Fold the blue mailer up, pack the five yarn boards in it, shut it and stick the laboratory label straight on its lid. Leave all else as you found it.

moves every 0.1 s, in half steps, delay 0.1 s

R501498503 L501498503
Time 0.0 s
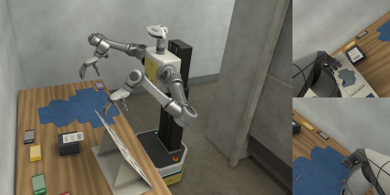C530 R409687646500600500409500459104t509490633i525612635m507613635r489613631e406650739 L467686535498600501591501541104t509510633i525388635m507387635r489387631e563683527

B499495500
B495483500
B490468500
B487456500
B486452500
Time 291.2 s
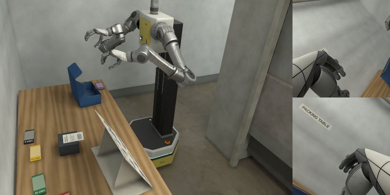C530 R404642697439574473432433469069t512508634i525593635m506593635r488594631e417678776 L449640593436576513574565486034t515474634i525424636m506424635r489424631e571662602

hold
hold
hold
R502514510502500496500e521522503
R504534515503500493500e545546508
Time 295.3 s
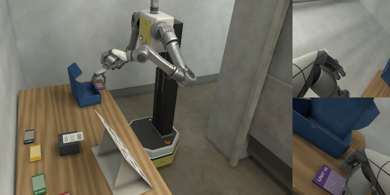C530 R409742724498600499408498460069t512508634i525593635m506593635r488594631e470703815 L449640593436576513574565486034t515474634i525424636m506424635r489424631e571662602

R501512503
R501508503
hold
hold
Rt500501500i500498500m500498500r500498500
Rt501504500i500494500m500495500r500495500
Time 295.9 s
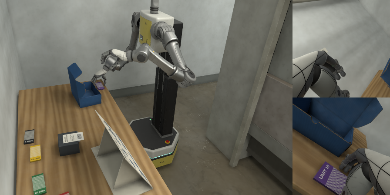C530 R409746725498600499408498460069t512508634i525593635m506593635r488594631e471703815 L449640593436576513574565486034t515474634i525424636m506424635r489424631e571662602

R499500502500500500500t501508500i500491500m500492500r500492500
Rt502511500i500490500m500490500r500490500
Rt502511500i500495500m500495500r500495500
Rt501504500i500495500m500496500r500495500
Rt500505500m500499500r500495500
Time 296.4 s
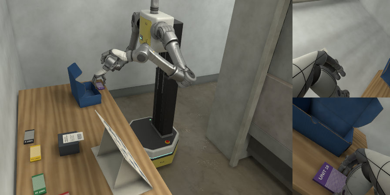C530 R409746725498600500408498460052t513515634i525583635m506584635r488583631e471703815 L449640593436576513574565486034t515474634i525424636m506424635r489424631e571662602

Rt501519497i499489498m500495499
Rt503533492i499483496m500492498r500496499
Rt503536491i499482496m500491498r500495499
Rt503535491i498479496m500488498
Rt502532492i498480496m500489498
Rt502529493i498482496r500497500
Rt502525495i499485497m499491498
Rt501521496i499487498m499493498
Rt501519497i499489498r500499500
Rt501517497i499490498m500494498
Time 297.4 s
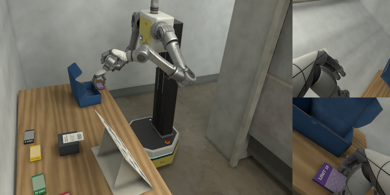C530 R409745725498600500408498460049t513516634i525581635m506582635r488579631e471703815 L449640593436576513574565486034t515474634i525424636m506424635r489424631e571662602

Rt501516498
Rt501518498
Rt501522497i499488498m500493499
R503498504t501523496
R503494504t501523496i499487498
R501486503t501522496m500493498e489496504
R501480503t501521496i499487498
R501468503t501520497i499488498r500498500
R502456501t500520497
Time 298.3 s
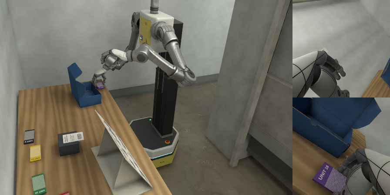C530 R409743725498600500408498460049t513516634i525581636m507582636r488578631e470702816 L448640593436576513574565486034t515474634i525424636m506424635r489424631e571662602

R501442498t500519497
R501434498t500519497i499489498r500498500
R502436496t500519497m500494498
R502446496t500519497e475498486
R502460492501498498500t500519497r500497499
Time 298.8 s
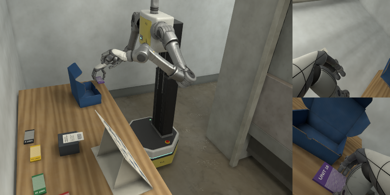C530 R409729724498600499408498460049t513516634i525581636m507582635r488578631e467702814 L449640593436576513574565486034t515474634i525424636m506424635r489424631e571662602

R500472487t500519497
R492478474500496500500t501518496i499491498m500494499r500500499
R485482462500496500500t498491502i501508502m500503502r500505501
R503500504500500500500i501509502
hold
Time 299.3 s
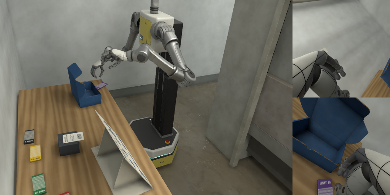C530 R408721718499600500409499458025t516533632i524572634m507576634r488578631e460702807 L449640594436576513574565486034t515474634i525424636m506424635r489424631e571662602

hold
R500498504
R499500502
hold
Rt500498501i500503501m500501500
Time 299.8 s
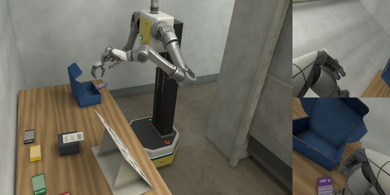C530 R409722721498600500409498458041t514522634i525579636m507579636r488580632e462702810 L449640594436576513574565486034t515474634i525424636m506424635r489424631e571662602

Rt498490502i501512502m500507501r500491496
Rt497479501i501519501m500518501r500471480
Rt496474499i501526499m500527500r500464457
Rt497479497i500518498m500525499r500477451
Ri500512497r501493468
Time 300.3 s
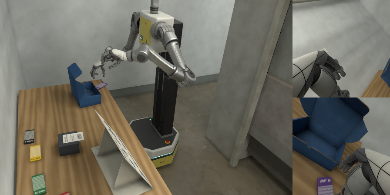C530 R409722721498600500409498458081t510502636i526601637m507598637r488550608e462702810 L449640594436576513574565486034t515474634i525424636m506424635r489424631e571662602

Rr501501485
Rr501500493
Rt500502501i500504499m500499500
R502498505500506500500t501506500i500500499m500496499r500500498
R503498508500512500500t501509501i500496500m500493500
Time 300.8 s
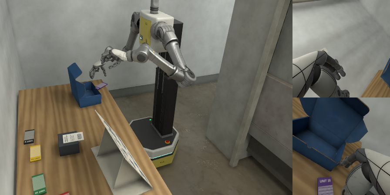C530 R409722721498600500409498458103t509491633i526609636m507612636r489543572e462702810 L449640593436576513574565486034t515474634i525424636m506424635r489424631e571662602

R505500509500520500500t501509500i500492500m500491500
R504502511500526500500i500491499m500490500
R504504511500530500500i500490499m500489500
R504504511500532500500t501502499i500497500m500495500
R504506511500532500500t501503500i500497500m500495500e521510470
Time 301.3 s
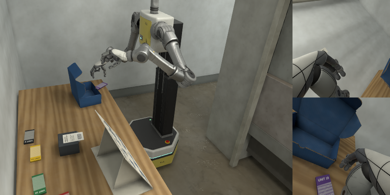C530 R410723723499600500403499476080t511502634i525597635m507598635r489543571e468705805 L449640593436576513574565486034t515474634i525424636m506424635r489424631e571662602

R504510511500532500500t501504500i500497500m500496500e520508472
R505512509502530501500t501504500m500497500
R505514509502530501500t501504500
R506516507500532500500i500498500m500498500
R506518507500532500500t500499500i500499500m500499500
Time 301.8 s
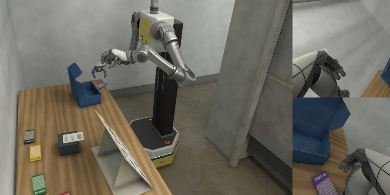C530 R410726724499600500400499505070t511507634i525593635m507593635r489543571e474707797 L448640593436576513574565486034t515474634i525424636m506424635r489424631e571662602

R504520506500530500500t500501500i500501500m500501500
R502522505500530500500i500501500m500501500
R502524505500532500500e513502468
R502526505500532500500
R502526505500528500500
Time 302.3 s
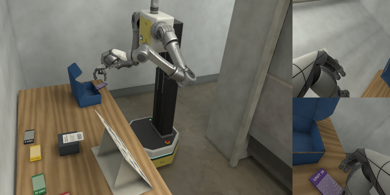C530 R411732725499600500406499533068t512509634i525593635m507593635r489543571e480708789 L449640593436576513574565486034t515474634i525424636m506424635r489424631e571662602

R500526504502526501500
R501528503502518501500
R499530502500508500500
R501522503
R500510504
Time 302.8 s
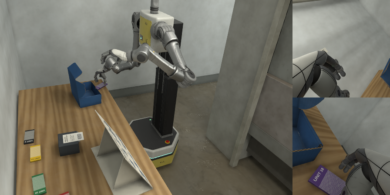C530 R411739726499600501414499551068t512509634i525593635m507593635r489543571e483708783 L449640593436576513574565486034t515474634i525424636m506424635r489424631e571662602

hold
hold
R502502501
R502508501
R503514499
